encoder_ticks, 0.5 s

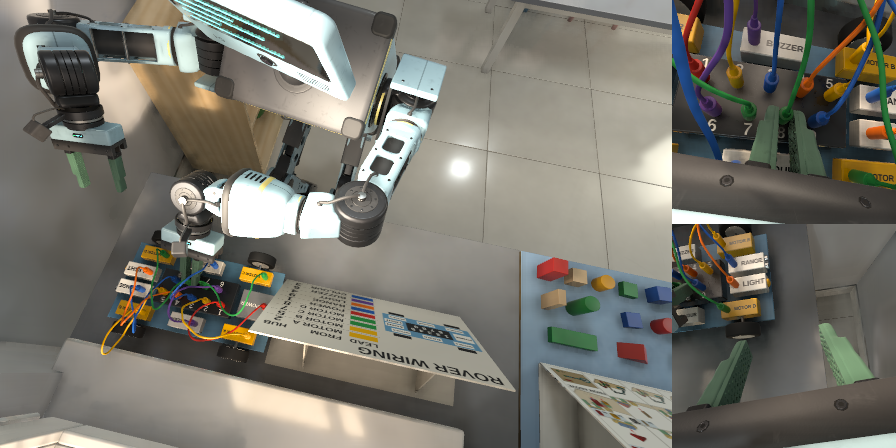R joints 148 66 -75 121 90 -88 44, 531 -283 924, 54 13 -83, 22 -98 -1, 65. L joints 142 1 -94 85 62 -85 90, 630 -75 806, 64 1 -77, 5 -100 3, 11. Torso joints 179. Base. Camera 713 252 1565, -38 -9 -92, -34 94 5
3733,2794,1199,3429,3069,1042,2554,65,3658,2054,981,3015,2751,1086,3075,11,179,0,0,2048

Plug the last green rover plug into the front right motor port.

3732,2794,1199,3431,3069,1042,2555,80,3655,2054,982,3008,2760,1089,3068,26,181,0,0,2048
